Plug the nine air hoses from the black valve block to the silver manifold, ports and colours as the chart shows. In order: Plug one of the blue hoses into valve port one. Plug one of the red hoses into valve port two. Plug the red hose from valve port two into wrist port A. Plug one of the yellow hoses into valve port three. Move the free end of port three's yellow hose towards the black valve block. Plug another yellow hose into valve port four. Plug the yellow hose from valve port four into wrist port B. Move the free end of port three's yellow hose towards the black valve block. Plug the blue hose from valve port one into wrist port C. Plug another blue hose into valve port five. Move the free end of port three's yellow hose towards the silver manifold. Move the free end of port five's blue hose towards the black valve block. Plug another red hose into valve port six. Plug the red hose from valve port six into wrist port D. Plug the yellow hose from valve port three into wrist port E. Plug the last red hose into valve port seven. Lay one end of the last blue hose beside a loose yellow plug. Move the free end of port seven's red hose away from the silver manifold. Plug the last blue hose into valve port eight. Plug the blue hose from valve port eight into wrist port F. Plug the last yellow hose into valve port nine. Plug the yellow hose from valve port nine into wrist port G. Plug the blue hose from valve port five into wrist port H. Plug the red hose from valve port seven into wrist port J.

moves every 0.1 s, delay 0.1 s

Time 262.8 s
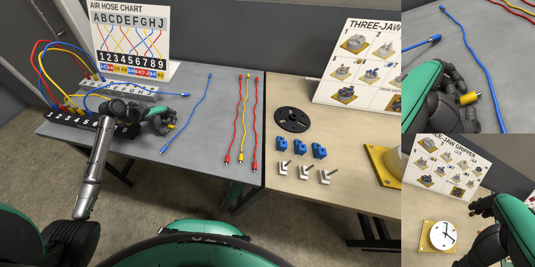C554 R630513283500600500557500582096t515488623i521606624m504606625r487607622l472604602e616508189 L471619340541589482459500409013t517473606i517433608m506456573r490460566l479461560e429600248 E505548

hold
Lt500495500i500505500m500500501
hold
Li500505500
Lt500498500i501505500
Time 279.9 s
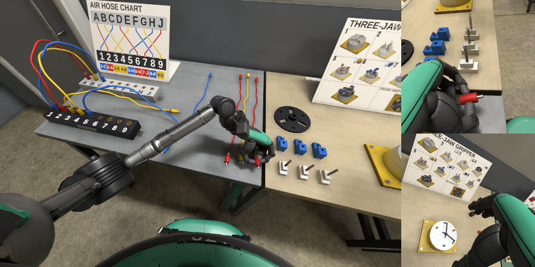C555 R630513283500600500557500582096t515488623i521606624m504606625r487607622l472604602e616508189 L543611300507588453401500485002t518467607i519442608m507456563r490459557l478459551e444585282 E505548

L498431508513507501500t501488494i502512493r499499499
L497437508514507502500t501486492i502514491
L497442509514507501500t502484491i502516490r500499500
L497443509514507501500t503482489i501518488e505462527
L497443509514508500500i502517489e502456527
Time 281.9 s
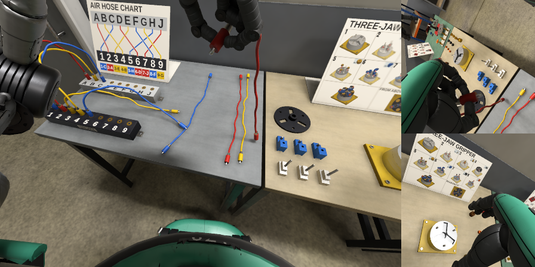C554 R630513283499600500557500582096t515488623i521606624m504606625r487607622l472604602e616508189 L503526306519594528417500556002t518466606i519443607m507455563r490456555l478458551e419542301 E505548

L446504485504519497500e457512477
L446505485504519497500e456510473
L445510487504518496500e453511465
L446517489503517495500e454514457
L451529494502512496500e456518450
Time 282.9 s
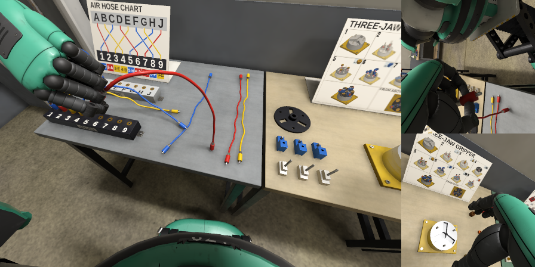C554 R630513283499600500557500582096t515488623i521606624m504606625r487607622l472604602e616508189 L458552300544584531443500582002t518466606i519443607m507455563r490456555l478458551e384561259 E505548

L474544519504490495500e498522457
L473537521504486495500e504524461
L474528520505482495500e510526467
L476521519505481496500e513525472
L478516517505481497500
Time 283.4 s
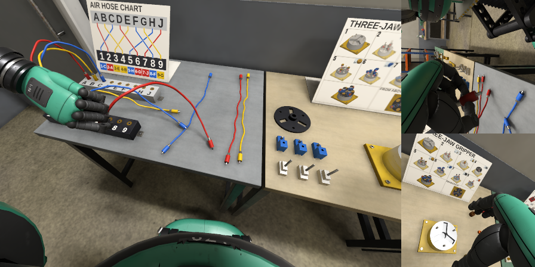C555 R630513283500600500557500582096t515488623i521606624m504606625r487607622l472604602e616508189 L446568309544577546427501568002t518466606i519443607m507455563r490456555l478458551e387574240 E505548

L479512518506481497500
L479510517506481497500
L479509518506481497500
L479508518507481497500
L479508518507481497500
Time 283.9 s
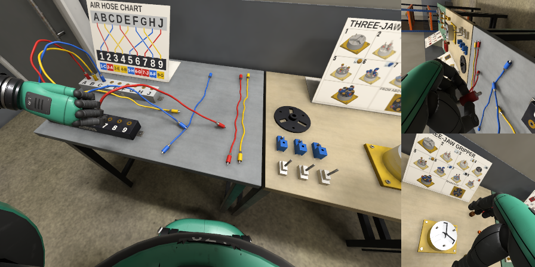C555 R630513283500600500557500582096t515488623i521606624m504606625r487607622l472604602e616508189 L433574320528569567408500538002t518466606i519443607m507455563r490456555l478458551e394582231 E505548

L479508517507481498500
L479508518507481498500
L479507518507481499500
L480508518508481499500
L480508518508481500500
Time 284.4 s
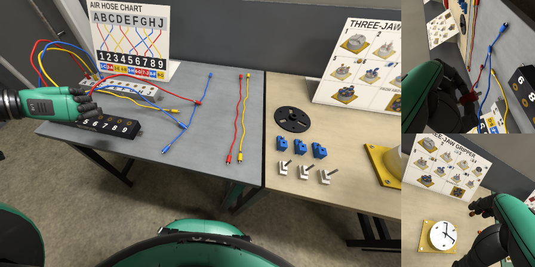C555 R630513283500600500557500582096t515488623i521606624m504606625r487607622l472604602e616508189 L423577329508561579400500510002t518466606i519443607m507455563r490456555l478458551e402588225 E505548

L480509518508480500500
L479510519507481501500
L479513521507481501500
L478519525507483501500
L478527527506485501500
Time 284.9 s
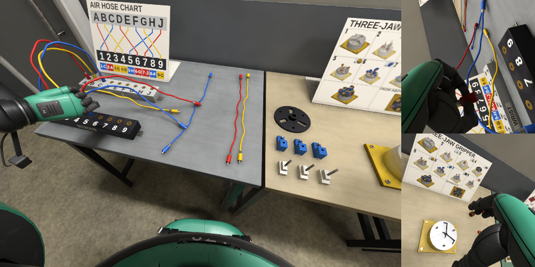C555 R630513283500600500557500582096t515488623i521606624m504606625r487607622l472604602e616508189 L411583339480550584403500477000t517465606i519445606m507455563r490456555l478458551e410593222 E505548

L483530524504490501500i504518487
L491528518503495501500
L498518510
hold
Lt504481488i504517488
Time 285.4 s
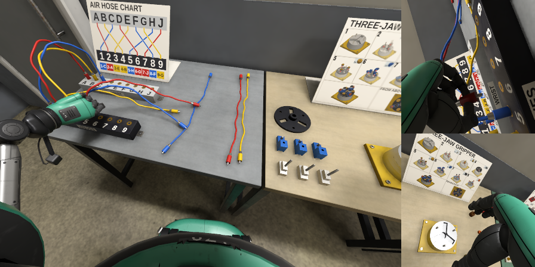C555 R630513283500600500557500582096t515488623i521606624m504606625r487607622l472604602e616508189 L404595347470545584406500466001t517465606i519444607m507455563r490456555l478458551e414595224 E505548

Lt503485491i503514491m500500499
L500500500t503489494i502511494r500500499l500499499
Lt502491495i502509495
Li502510495
Lr500500501l500500501
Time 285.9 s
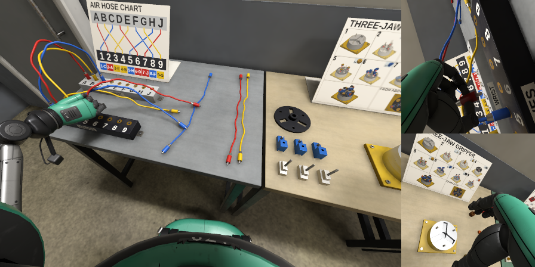C555 R630513283500600500557500582096t515488623i521606624m504606625r487607622l472604602e616508189 L404595347470545584406500466002t518466606i519442608m507455562r490457555l478457550e414595224 E505548

hold
hold
hold
hold
hold
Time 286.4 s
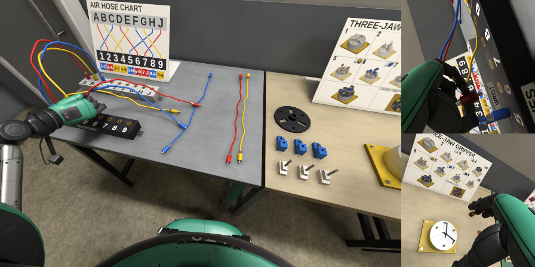C555 R630513283500600500557500582096t515488623i521606624m504606625r487607622l472604602e616508189 L404595347470545584406500466002t518466606i519442608m507455562r490457556l477458551e414595224 E505548

hold
L500502499506500500500
L500505498512500500500
L500507497516500500500t502489495i502512493m500500501
L499507498516500500500t502491496i502511494
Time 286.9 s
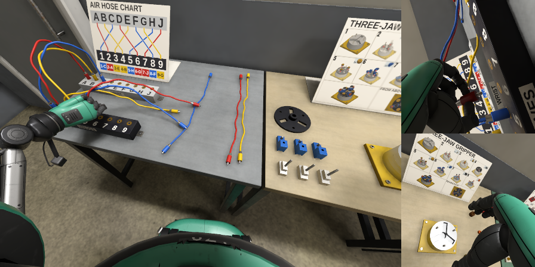C555 R630513283500600500557500582096t515488623i521606624m504606625r487607622l472604602e616508189 L404596347470537588406503466002t518466606i519442608m507455562r490457556l477458551e419597220 E505548

L500507499516500500500
L500507499516500500500i498511493e522506495
L500507498517499500500e520505497
L499507498516499500500e520505501
L499504499510500500500e515504503
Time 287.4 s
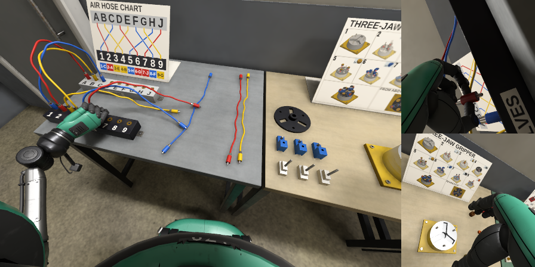C555 R630513283500600500557500582096t515488623i521606624m504606625r487607622l472604602e616508189 L404599346469511594406513468003t518467607i520443608m507455563r490457556l477458551e429600218 E505548

hold
hold
L500500500
hold
hold
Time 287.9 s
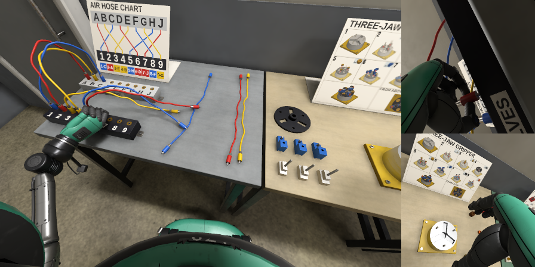C555 R630513283500600500557500582096t515488623i521606624m504606625r487607622l472604602e616508189 L404599346469505595406515469003t518467607i519443607m507455563r490457556l477458551e431601219 E505548

Lt502490495i501510495
hold
hold
hold
hold
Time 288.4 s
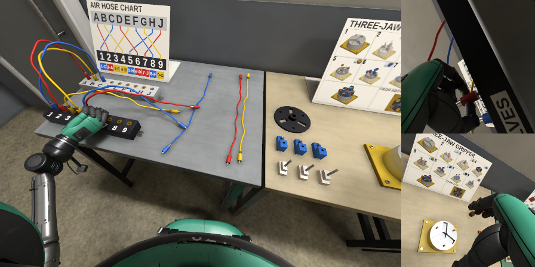C555 R630513283500600500557500582096t515488623i521606624m504606625r487607622l472604602e616508189 L404599347469505595406515469003t519467607i518443607m507455563r490457556l477458551e431601219 E505548

hold
hold
hold
hold
hold
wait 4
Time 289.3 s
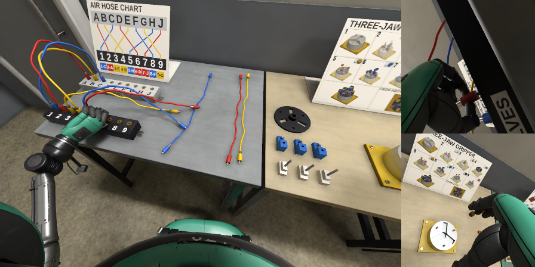C555 R630513283500600500557500582096t515488623i521606624m504606625r487607622l472604602e616508189 L404599347469505595406515469003t519467607i518443607m507455563r490457556l477458551e431601219 E505548

hold
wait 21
L501503500501500501500
L501506500
L501508500
L500506501
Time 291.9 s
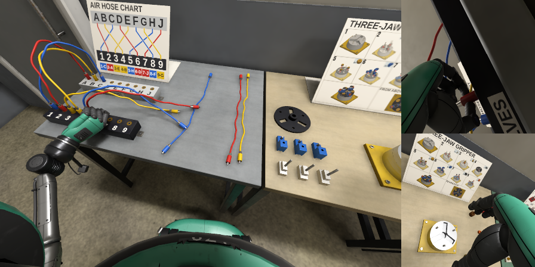C555 R630513283500600500557500582096t515488623i521606624m504606625r487607622l472604602e616508189 L404601347469504595406514469003t519467607i518443608m507455563r490457556l477458551e432601220 E505548

L500506500t500490495i502511494
L500506500t500489494i502512493
L500506500t501486493i503514492
Lt503484491i503516489
L498504500t505483490i501518487
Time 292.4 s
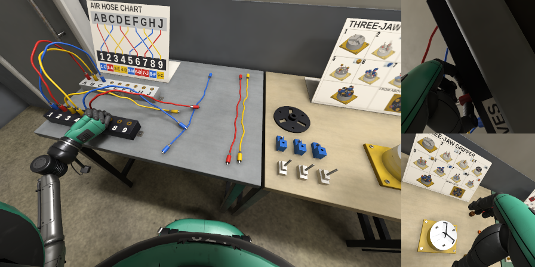C554 R630513283500600500557500582096t515488623i521606624m504606625r487607622l472604602e615508189 L404603347470504595406514469002t516466606i520443608m507455563r490457556l477458551e433601220 E505548

Lt505481489i503520486
Lt505479487i504521485
Li505521485
hold
Lt505479488
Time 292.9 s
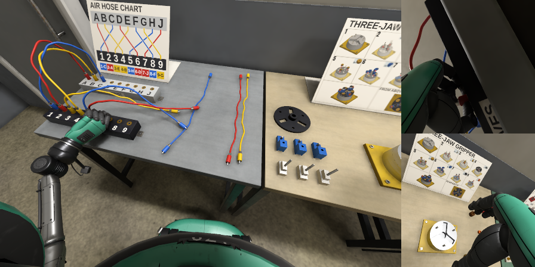C554 R630513283500600500557500582096t515488623i521606624m504606625r487607622l472604602e616508189 L404603347469504595406514469001t516465605i519443607m507455563r490457556l477458551e433601220 E505548

hold
hold
hold
L499505500
L498508500
L498510501
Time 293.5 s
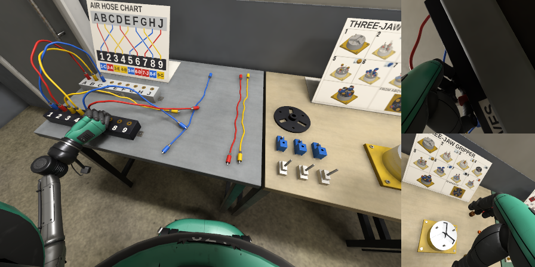C554 R630513283500600500557500582096t515488623i521606624m504606625r487607622l472604602e616508189 L404603347470503595406514469001t516465606i519443607m507455563r490457556l477458551e433601220 E505548

L497512501
L496513502
L495513502t506479487i505521486
L494513502
L494514502
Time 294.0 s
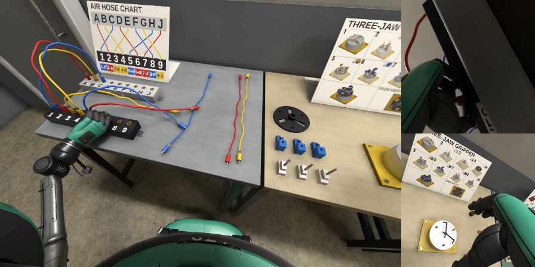C554 R630513283499600501557500582096t515488623i521606624m504606625r487607622l472604602e615508190 L403604347470503595406514470001t513464605i518442607m507455563r490457556l477458551e433601222 E505548

L494513501
L494513500
hold
hold
L493512501
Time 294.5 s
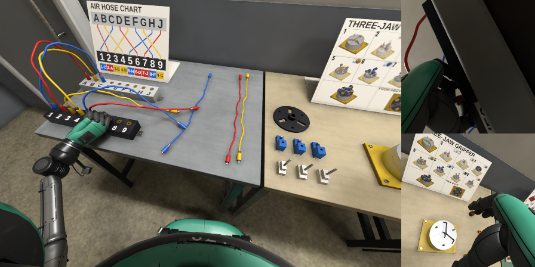C554 R630513283499600501557500582096t515488623i521606624m504606625r487607622l472604602e615508190 L403604347470503595406515470000t513464604i518441608m507455563r490457556l477458551e433601222 E505548

L493512502
L494512503
L496512504
L498512503
L499512502
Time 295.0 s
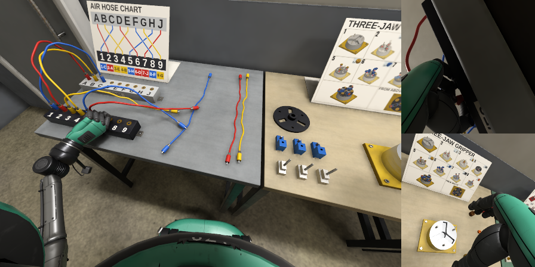C554 R630513283499600501557500582096t515488623i521606624m504606625r487607622l472604602e615508190 L403604348470503595406515470000t513463604i518441608m507455563r490457556l477458551e433602222 E505548

L499512501
L498512499
L496511498
L494511498
L493511499i505524484
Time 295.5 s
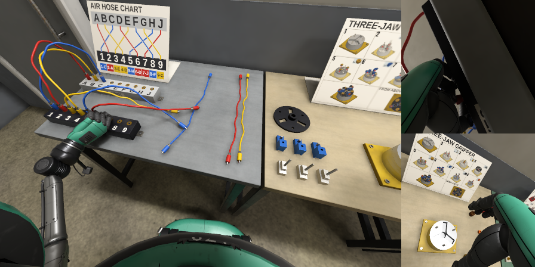C554 R630513283499600501557500582096t515488623i521606624m504606625r487607622l472604602e615508190 L404604347470503595406514470000t512463604i518441608m507455563r490457556l477458551e433601221 E505548

L492511499
L493511501
L494511502
hold
L494511502
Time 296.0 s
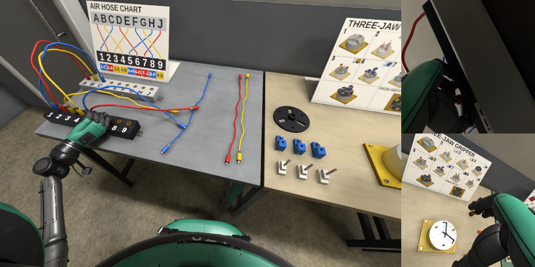C554 R630513283499600501557500582096t515488623i521606624m504606625r487607622l472604602e615508190 L403605347470503595406515470000t513463604i518441609m507455563r490457556l477458551e433602222 E505548

hold
hold
L496507500
hold
hold
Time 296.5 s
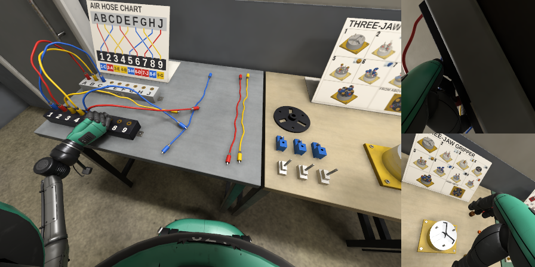C554 R630513283499600501557500582096t515488623i521606624m504606625r487607622l472604602e615508190 L403605347470503595406514470000t515463605i518441608m507455563r490457556l477458551e433602222 E505548

hold
L499504500t505480487i505524484
L501500500
L501498500
L500497500
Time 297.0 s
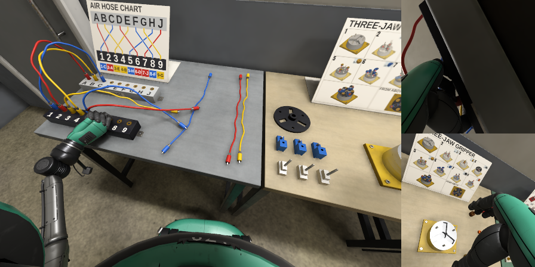C554 R630513283500600500557500582096t515488623i521606624m504606625r487607622l472604602e616508189 L404605347469504595406514469000t516464606i519442608m507455563r490457556l478458551e434601221 E505548

hold
Lt503482489i504521487
Lt503486492i503517490m500500498r500499499l501500499
Lt502490495i502513493
Lm500500499r500500499
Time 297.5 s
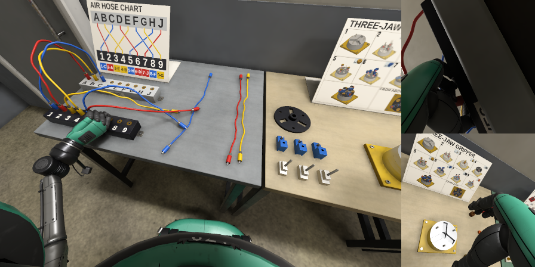C555 R630513283500600500557500582096t515488623i521606624m504606625r487607622l472604602e616508189 L404604347469504595406514469001t516465606i519442609m507455561r490456555l478458550e434601221 E505548

Lt503489495m500500501
hold
hold
hold
hold
